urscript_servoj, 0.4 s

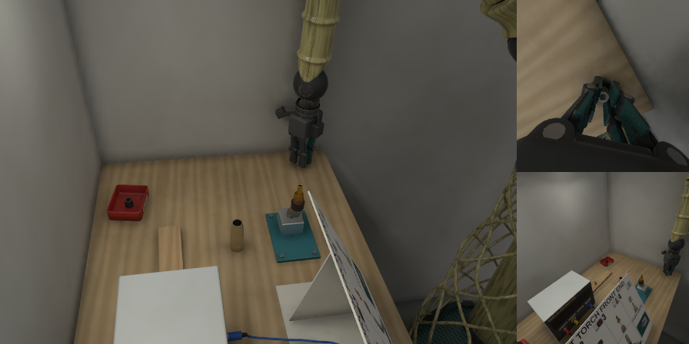R joints 139 35 -34 127 9 -1 19, 394 -576 22, 0 -1 -100, -96 -27 0, 14. Torso joints 750. Base. Camera 1077 177 785, -45 -63 -63, -83 56 4
servoj([2.4337, 0.6085, -0.5978, 2.2165, 0.1495, -0.0230, 0.3265])
rq_move(223)
set_torso([0.750])
set_base([0.000, 0.000, 0.0000])

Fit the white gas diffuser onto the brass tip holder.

servoj([2.4957, 0.5087, -0.5888, 2.2538, 0.1171, -0.0855, 0.2936])
rq_move(234)
